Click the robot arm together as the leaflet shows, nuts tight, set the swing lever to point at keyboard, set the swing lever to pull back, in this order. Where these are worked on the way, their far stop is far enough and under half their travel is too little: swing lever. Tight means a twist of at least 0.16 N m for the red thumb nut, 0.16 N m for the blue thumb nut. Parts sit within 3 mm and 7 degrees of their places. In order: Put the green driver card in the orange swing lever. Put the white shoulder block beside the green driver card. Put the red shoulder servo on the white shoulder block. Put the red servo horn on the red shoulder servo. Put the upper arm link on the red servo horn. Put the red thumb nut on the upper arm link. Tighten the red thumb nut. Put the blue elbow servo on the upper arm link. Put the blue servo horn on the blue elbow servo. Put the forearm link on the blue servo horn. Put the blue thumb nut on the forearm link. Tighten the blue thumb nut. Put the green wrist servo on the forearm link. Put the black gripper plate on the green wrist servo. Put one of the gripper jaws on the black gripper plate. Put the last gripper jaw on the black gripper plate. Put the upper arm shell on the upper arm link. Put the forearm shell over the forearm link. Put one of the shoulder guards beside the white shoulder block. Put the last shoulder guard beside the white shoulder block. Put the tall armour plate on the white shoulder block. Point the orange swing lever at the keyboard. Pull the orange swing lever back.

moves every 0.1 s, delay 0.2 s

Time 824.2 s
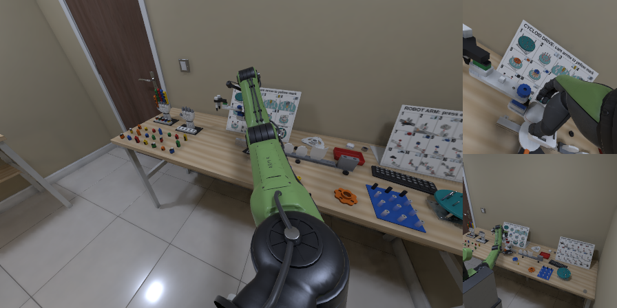C538 R522581439495600500544502590053t515512624i524581626m506581625r490540566e524563350 E445538

R501465499504500507500
R501473499503500506500
R500487500502500503500
R500497500
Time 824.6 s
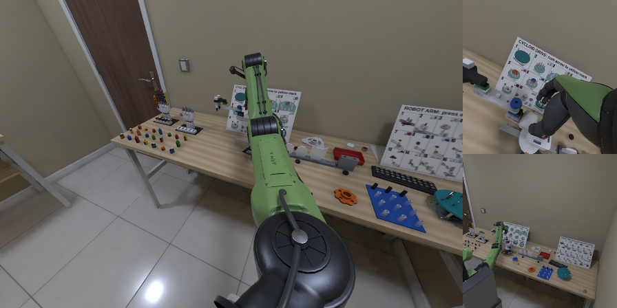C538 R523567439486599506544501590053t515512624i524581626m506581625r490540566e525557350 E445538

hold
R500500500
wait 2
R500495500e500495500
R500486500e500486500
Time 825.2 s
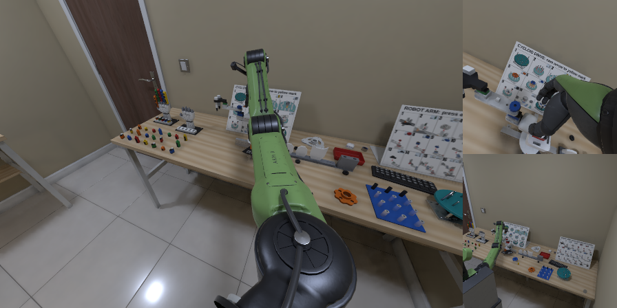C538 R523566439485599507544501590053t515512624i524581626m506581625r490540566e525557350 E445538

R500478500e500479500
R499475499e500476500
R499476500e500477500
R499481500e500480500
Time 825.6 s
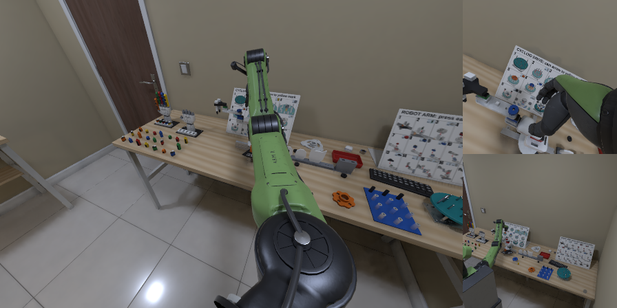C538 R523566439485599507544501590053t515512624i524581626m506581625r490540566e525557350 E445538

R500490500e500488500
R500497500
hold
hold
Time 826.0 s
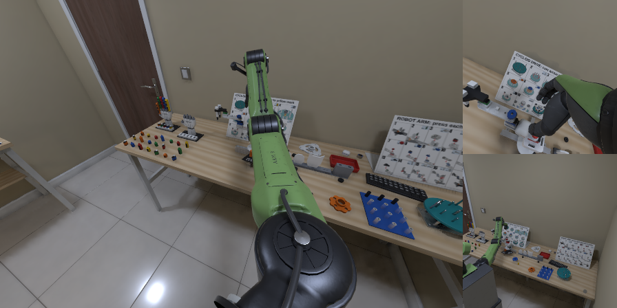C538 R522567439485599506544501590053t515512624i524581626m506581625r490540566e525557350 E445538

hold
B500500499
B500500493
B500500483
B500500471
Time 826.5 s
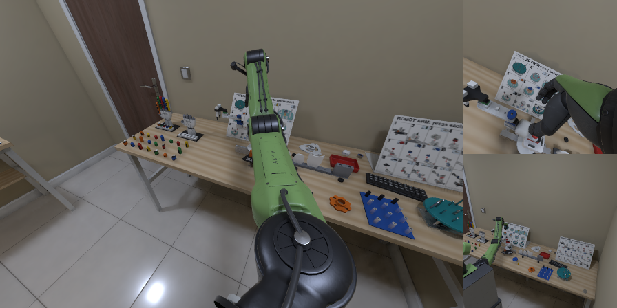C538 R522566439485599507544501590053t515512624i524581626m506581625r490540566e525557350 E445538

R503500500 B500500460
B500500451
R502499500 B500500442
B500500435
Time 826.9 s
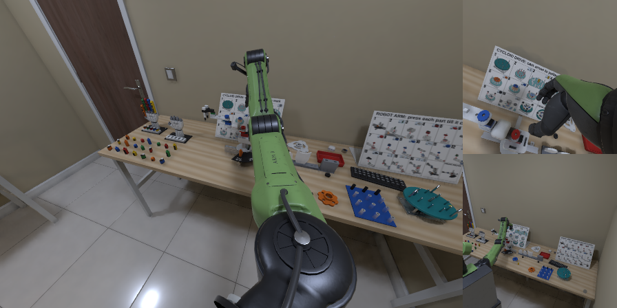C538 R523567439485599507544501590053t515512624i524581626m506581625r490540566e525557350 E445538

R501499499 B500500428
B500500424
B500500420
B500500418
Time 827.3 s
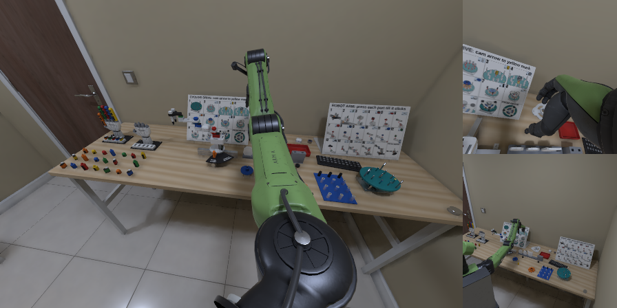C538 R523566439485599506544501590053t515512624i524581626m506581625r490540566e525557350 E445538

B500500416
R501499499 B500500418
B500500420
B500500424
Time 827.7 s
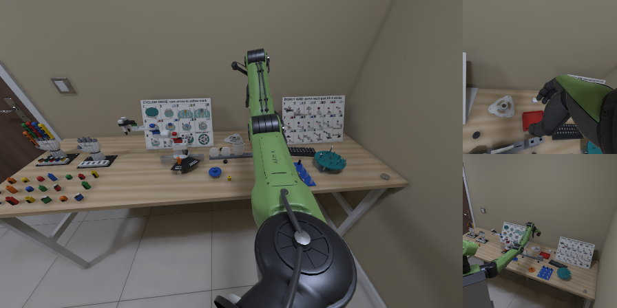C538 R523566439485599506544501590053t515512624i524581626m506581625r490540566e525557350 E445538

R499500500 B500500429
B500500436
R498500499 B500500445
R498499499 B500500453
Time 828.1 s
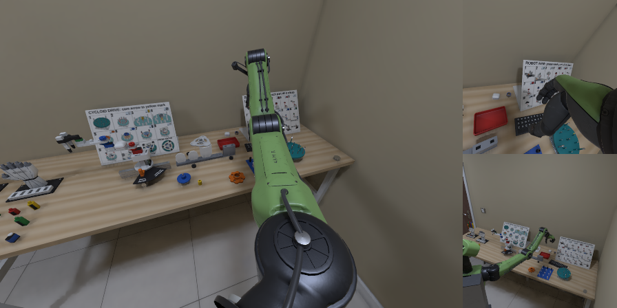C538 R523567439485599506544501590053t515512624i524581626m506581625r490540566e525556350 E445538

B500500463
R498500500 B500500474
R498500500 B500500485
R497500499 B502500494
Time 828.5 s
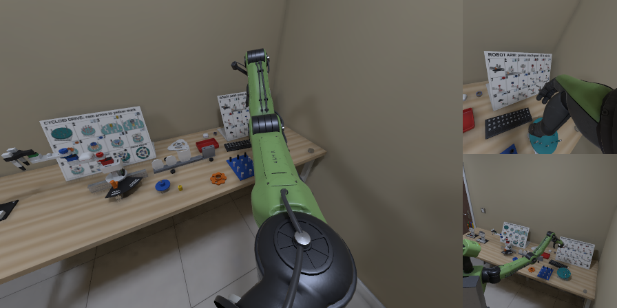C538 R523566439485599507544501590053t515512624i524581626m506581625r490540566e525557350 E445538

B508500495
R498500500 B519500490
B531499482
B542499476
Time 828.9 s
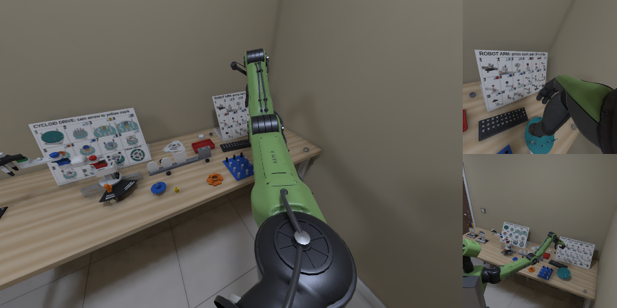C538 R522566439485599507544500590053t515512624i524581626m506581625r490540566e524557351 E445538

R500501501 B551499471
B558498467
B564498462
B567498461
